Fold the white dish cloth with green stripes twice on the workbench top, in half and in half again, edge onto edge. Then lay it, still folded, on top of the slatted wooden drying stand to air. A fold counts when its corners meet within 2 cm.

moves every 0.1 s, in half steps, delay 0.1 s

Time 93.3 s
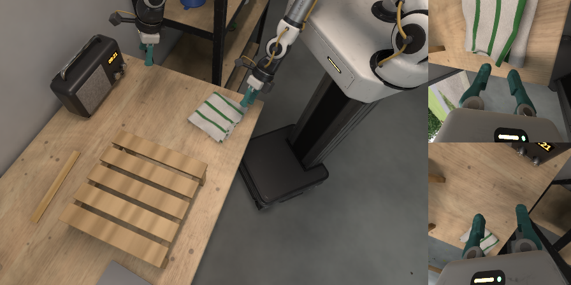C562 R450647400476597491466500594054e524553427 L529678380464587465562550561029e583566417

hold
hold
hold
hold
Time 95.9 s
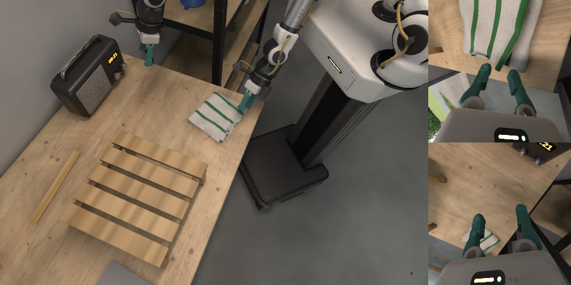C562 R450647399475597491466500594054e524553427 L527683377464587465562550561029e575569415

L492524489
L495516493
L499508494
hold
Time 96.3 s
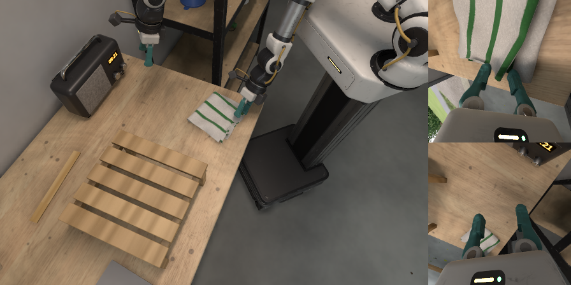C562 R450647399475597491466500594054e524553427 L525688375464587465562550561029e571572413

hold
L502498500500500500471
hold
hold
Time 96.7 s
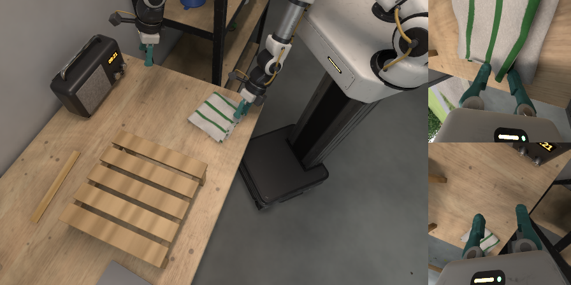C562 R450647399475597491466500594054e524553427 L525688375464587465562550561029e571572413

hold
hold
hold
hold
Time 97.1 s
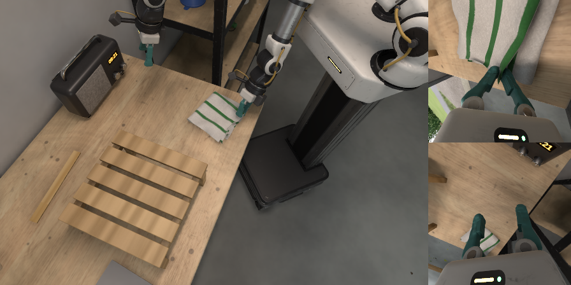C562 R450647399475597491466500594054e524553427 L525688375464587465562550561002e571572413

Le492496491
hold
Le479488477
L504498501
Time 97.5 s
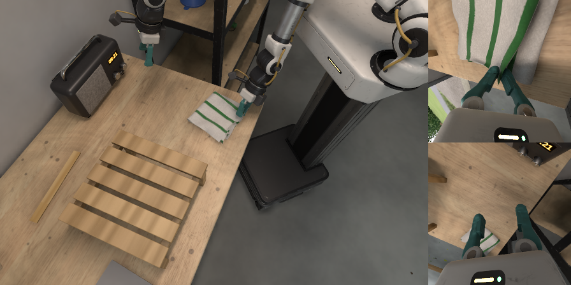C562 R450647399475597491466500594054e525553427 L525688375464587465562550560002e569571411

L505496505498496502500e507502507
L503496514497492505500e518510519
L506494519495488507500e505498503
L510496520493486505500e492494491
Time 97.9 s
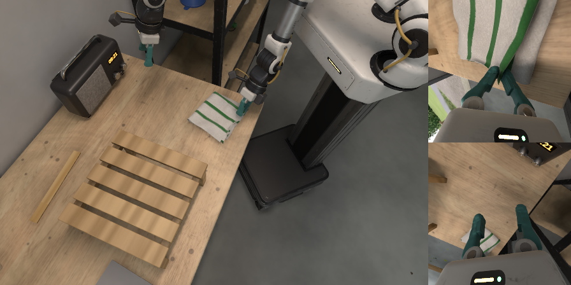C562 R450647399475597491466500594054e524553427 L525688377464585462559552562002e571571412

L512498518493486505500e487494486
L511500516493486505500e488500490
L509500517491486508500
L509500515493488505500
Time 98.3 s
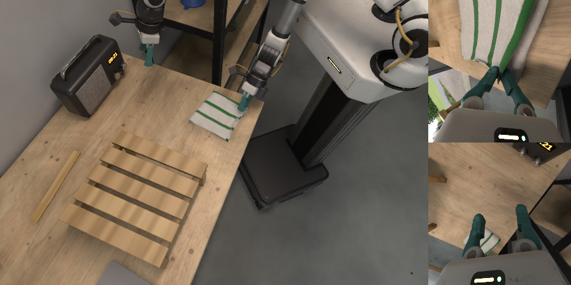C562 R450647399475597491466500594054e524553427 L527687381464582455550558564002e569570410

L509500513495492505500
L507500507496494503500
hold
hold
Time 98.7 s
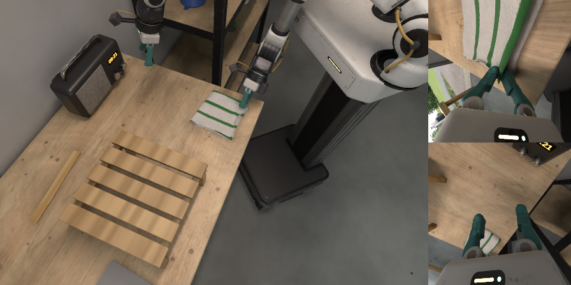C562 R451647399475597491466500594054e524553427 L528688383465579450545561565002e568571410

hold
hold
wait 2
L500498500
hold
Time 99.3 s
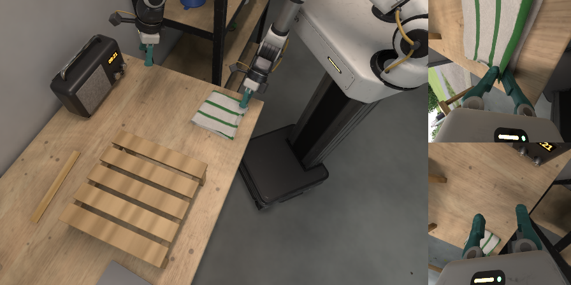C562 R450647399475597491466500594054e524553427 L528688383465579450545561565002e568571410

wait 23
L502498500
hold
hold
hold
hold
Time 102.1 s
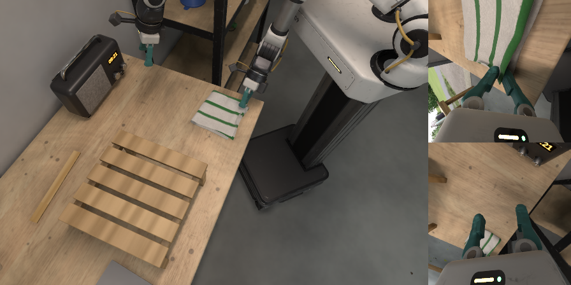C562 R450647399475597491466500594054e524553427 L528688383465579450545561565002e568571410

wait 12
L500498498500504500500
L497500496500508500500
L497500494500510500500
L495502495500512500500
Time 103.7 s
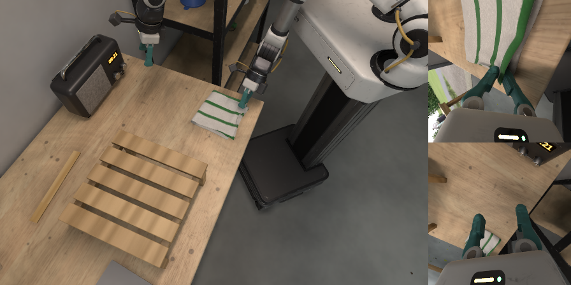C562 R450647399475597491466500594054e524553427 L527688383463579451548561563002e569572410

L495500495500512502500
L495500495500510502500
hold
hold
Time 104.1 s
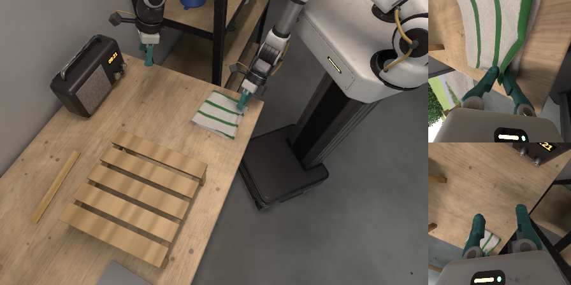C562 R451647399475597491466500594054e524553427 L525688382460579454552561560002e570573412

hold
hold
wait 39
Le480494481
Le462490462
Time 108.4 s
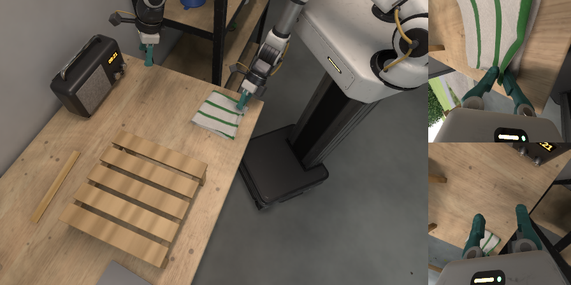C562 R451647399475597491466500594054e524553427 L526688382460579454552562560002e569572411

L502500498e451488448
Le453492446
L502498500498500502500e463498456
L506498501493496505500e482508483
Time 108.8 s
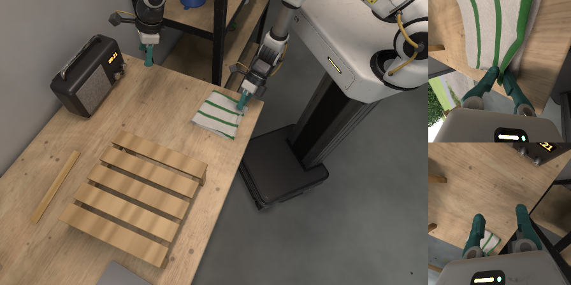C562 R450647399475597491466500594054e524553427 L525688382459578453551562559002e561570401

L509498502486494511500
L511498504481492516500
L513498504479490518500
L513498502481490516500
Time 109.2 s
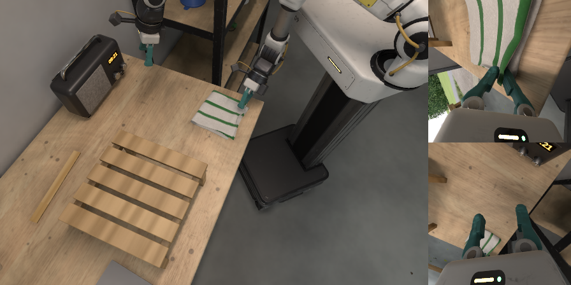C562 R451647399475597491466500594054e524553427 L527688383455568442542573554002e562575405

L510500500484494511519e502528510
Le496516499
L502498500
L502498500500500502500
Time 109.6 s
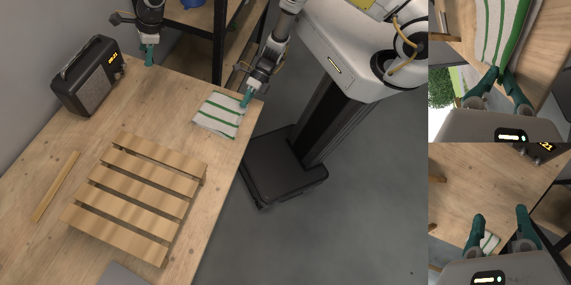C562 R450647399475597491466500594054e525553427 L528688383454562436537579550016e562579406

L504498499
hold
Le493504493
Le479504477
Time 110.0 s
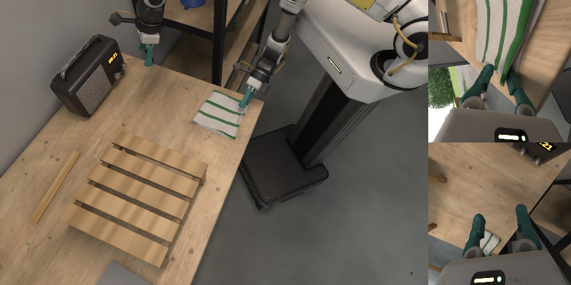C562 R451647399475597491466500594054e524553427 L528688383453561436536579550021e562579406

Le465502458
Le462508452
L504498501e472506463
L507492505e488498482
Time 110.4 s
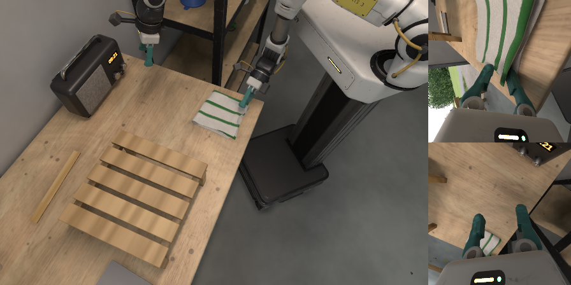C562 R450647399475597491466500594054e524553427 L528688383454561436536579550021e556580398

L512482512e499488494
L516474519e501482496
L516472517504500497500e497476486
L512476510509498494500
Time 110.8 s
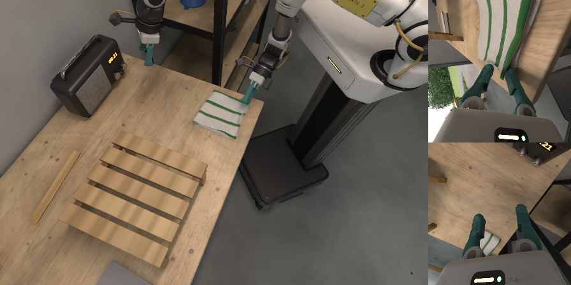C562 R451647399475597491466500594054e525553427 L530684387454562437537578550021e555576396

L505482503516498489500
L499490496523498483500
L497492493528498478500
L496494491530498478500
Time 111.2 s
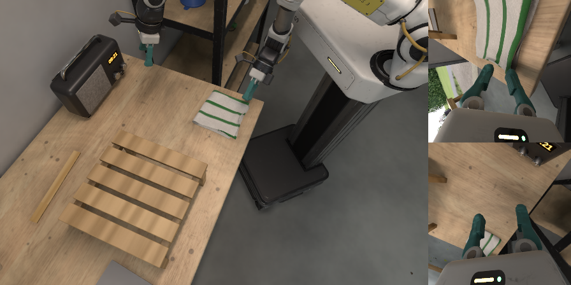C562 R450647399475597491466500594054e525553427 L530681387462576447544566562021e554568388

L496494491531498480500
L496494491531498480500
L498492490530498478500
L498492490530498478500
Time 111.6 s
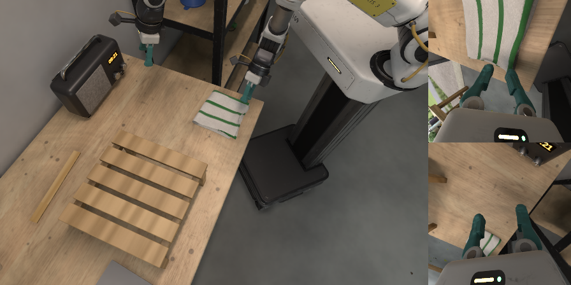C562 R450647399475597491466500594054e525553427 L529680385475590464551544574021e553561376

L497492493527498481500
L497494494522498486500
L499496496515500491500
L502498498507500495500
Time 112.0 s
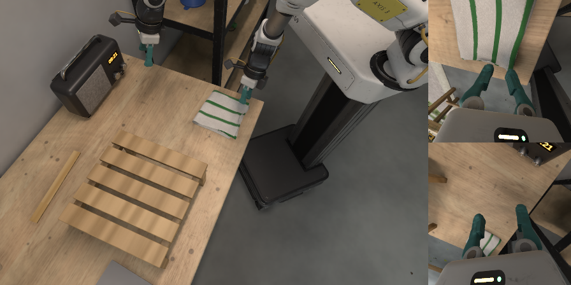C562 R450647399475597491466500594054e525553427 L528679384485596478554527580021e553558366

hold
hold
hold
L502508498506500497500
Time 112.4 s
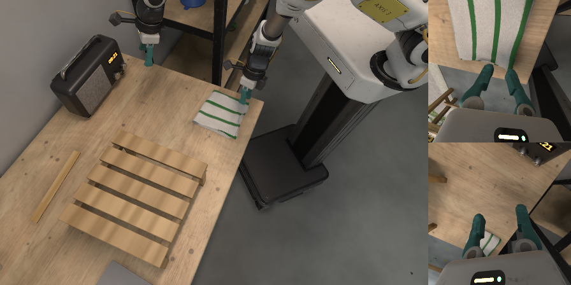C562 R450647399475597491466500594054e525553427 L528679384486597479554526580021e553558365

L500518498511500494500
L500532498517500491500
L502538498518500488500
L504538497514500489500
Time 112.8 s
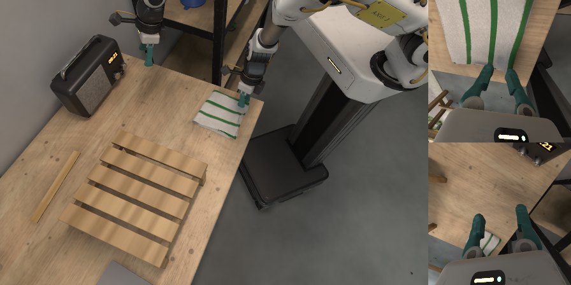C562 R450647399475597491466500594054e525553427 L528685384492599488555514582021e550563360

L506532499509500494500
L508524498
L506516501502500500500
L504506501502500500500
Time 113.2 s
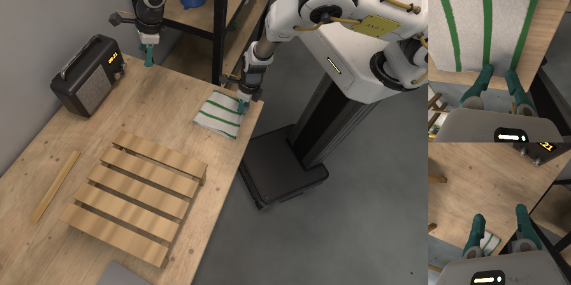C562 R450647399475597491466500594054e525553427 L529691384495600492556509583021e548568358

hold
L504490497
L501480496
L501470494502492502500
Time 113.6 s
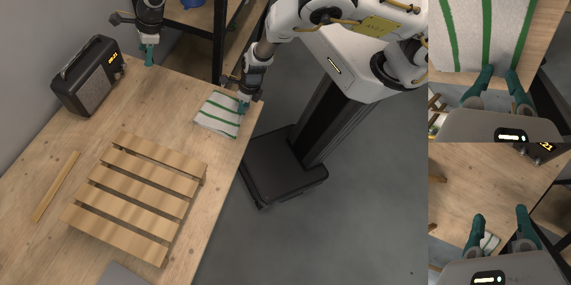C562 R450647399475597491466500594054e525553427 L529689383495600493555509583021e549567357

L500466490506484501491
L499472484511470502500
L496480478513460504500e512478479
L494488477515452505500e511480482
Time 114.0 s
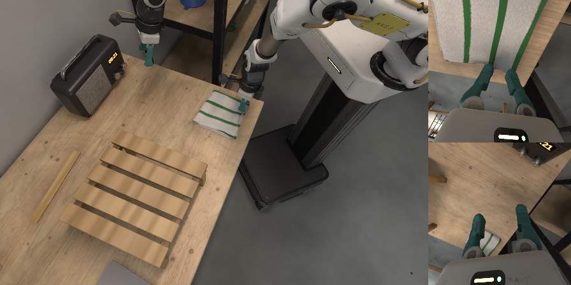C562 R451647399475597491466500594054e525553427 L528684380494600498539504592021e551561353

L491490475517450505500e509486482
L494492477517450505488
L493492475518450507500
L493492475520450506500
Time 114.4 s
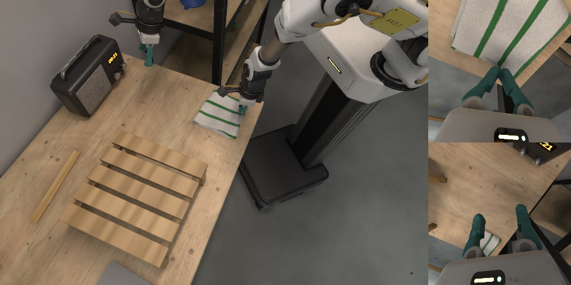C562 R450647399475597491466500594054e525553427 L526682375489599507504493600000e553558352

L494494477519450504500
L494498477517450505500
L494500477517450505500
L489500476518450507500
